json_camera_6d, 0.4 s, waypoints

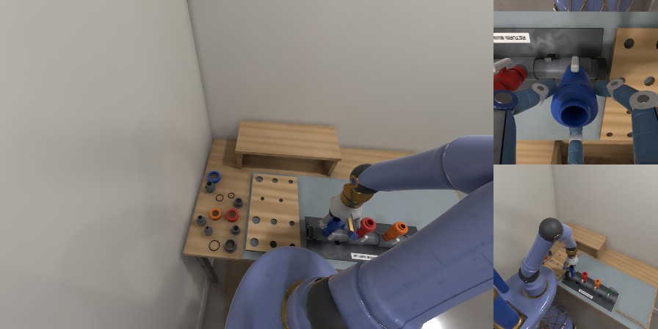R 291 188 715, 1 61 79, -81 -46 36, 51, tips 0 -34 147, 28 16 147, -28 17 147. Base. Camera 843, 0 -62 -79
{"arm": {"position": [0.291, 0.188, 0.715], "rotation": [-0.582, 0.647, -0.494, -0.813, -0.458, 0.359], "gripper": 0.051, "thumb": [0.000, -0.034, 0.147], "index": [0.028, 0.016, 0.147], "middle": [-0.028, 0.017, 0.147]}, "base": [0.000, 0.000, 0.000]}

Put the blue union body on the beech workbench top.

{"arm": {"position": [0.290, 0.187, 0.714], "rotation": [-0.582, 0.647, -0.493, -0.813, -0.458, 0.358], "gripper": 0.031, "thumb": [0.000, -0.005, 0.133], "index": [-0.004, -0.003, 0.127], "middle": [0.005, -0.003, 0.127]}, "base": [0.000, 0.000, 0.000]}
